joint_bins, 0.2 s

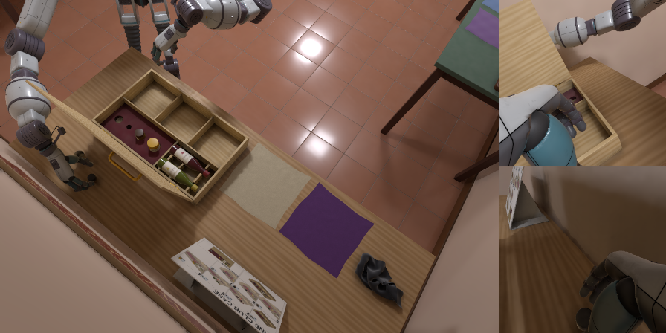R joints 79 33 -45 59 71 -57 23, 954 -253 891, -9 50 -86, 99 -4 -12, 62, tips 21 17 153, 30 99 155, 6 99 155. L joints 54 53 -29 138 77 -79 11, 472 119 1021, -14 -10 -98, -57 82 0, 59, tips 21 -18 153, 30 -98 154, 5 -98 155. Torso joints 480. Base. Camera 1560 218 2197, -38 14 -91, 18 98 8

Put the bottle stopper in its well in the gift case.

127 127 128 127 128 129 127 133 128 128 128 128 128 128 128 128 128 128 128 128 128 128 128 128 127 128 128 128 128 128 128 128 128 128 128 128 128 128
